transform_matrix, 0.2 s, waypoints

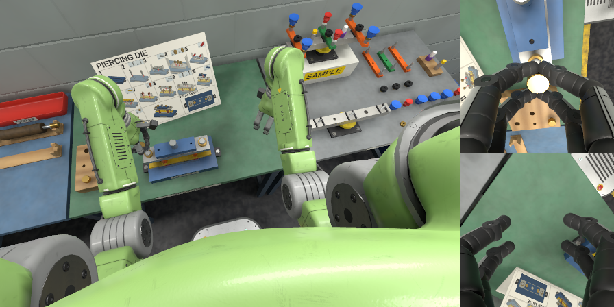R 446 -233 190, 0 0 -100, -72 70 -1, 60, tips 18 -38 146, 18 38 147, -18 38 147, -18 -38 147. L 445 199 199, 0 1 -100, -99 17 0, 0, tips 19 7 145, 18 -6 145, -18 -6 146, -18 5 146. Base. Head -13 67. Camera 89 -13 839, 38 -9 -92, -23 -97 0
right matrix: -0.697 -0.717 0.005 0.446 -0.717 0.697 -0.004 -0.233 -0.001 -0.006 -1.000 0.190; gripper: 0.060; thumb: 0.018 -0.038 0.146; index: 0.018 0.038 0.147; middle: -0.018 0.038 0.147; ring: -0.018 -0.038 0.147
left matrix: -0.172 -0.985 0.003 0.445 -0.985 0.172 0.006 0.199 -0.006 -0.002 -1.000 0.199; gripper: 0.000; thumb: 0.019 0.007 0.145; index: 0.018 -0.006 0.145; middle: -0.018 -0.006 0.146; ring: -0.018 0.005 0.146
base: 0.000 0.000 0.000
head: -0.234 1.171

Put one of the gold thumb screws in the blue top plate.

right matrix: -0.697 -0.717 0.005 0.446 -0.717 0.697 -0.004 -0.233 -0.001 -0.006 -1.000 0.189; gripper: 0.061; middle: -0.018 0.039 0.147; ring: -0.018 -0.039 0.147
left matrix: -0.172 -0.985 0.001 0.448 -0.985 0.172 -0.002 0.170 0.002 -0.001 -1.000 0.193; thumb: 0.018 0.001 0.142; index: 0.018 0.007 0.139; middle: -0.018 0.009 0.138; ring: -0.018 -0.011 0.138
head: -0.234 1.170
